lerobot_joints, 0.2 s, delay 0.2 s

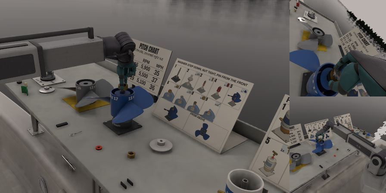R joints 23 92 189 31 -70 -58, 755 -189 1019, 0 0 -100, 87 50 0, 34, tips 16 15 122, 23 63 123, 6 65 123, -8 28 67, -17 30 58. Torso joints 694. Base. Camera -207 -883 1470, 79 48 -39, 53 -85 4
{"j1.pos": 22.7, "j2.pos": 92.2, "j3.pos": 188.6, "j4.pos": 30.6, "j5.pos": -70.5, "j6.pos": -57.6, "grip.pos": 36, "thumb_x.pos": 16.1, "thumb_y.pos": 15.0, "thumb_z.pos": 122.3, "index_x.pos": 23.3, "index_y.pos": 63.3, "index_z.pos": 122.8, "middle_x.pos": 5.6, "middle_y.pos": 64.5, "middle_z.pos": 123.3, "ring_x.pos": -7.7, "ring_y.pos": 28.0, "ring_z.pos": 66.7, "little_x.pos": -16.7, "little_y.pos": 30.3, "little_z.pos": 57.9, "t1.pos": 693.7, "forward.pos": 0.0, "left.pos": 0.0, "turn_left.pos": 0.0}

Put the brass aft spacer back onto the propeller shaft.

{"j1.pos": 22.8, "j2.pos": 92.8, "j3.pos": 188.2, "j4.pos": 30.5, "j5.pos": -71.0, "j6.pos": -57.3, "grip.pos": 21, "thumb_x.pos": 16.2, "thumb_y.pos": 31.3, "thumb_z.pos": 118.4, "index_x.pos": 22.1, "index_y.pos": 53.8, "index_z.pos": 120.7, "middle_x.pos": 5.4, "middle_y.pos": 54.4, "middle_z.pos": 119.3, "ring_x.pos": -7.7, "ring_y.pos": 28.3, "ring_z.pos": 63.9, "little_x.pos": -16.3, "little_y.pos": 30.4, "little_z.pos": 57.6, "t1.pos": 693.8, "forward.pos": 0.1, "left.pos": 0.1, "turn_left.pos": 0.0}
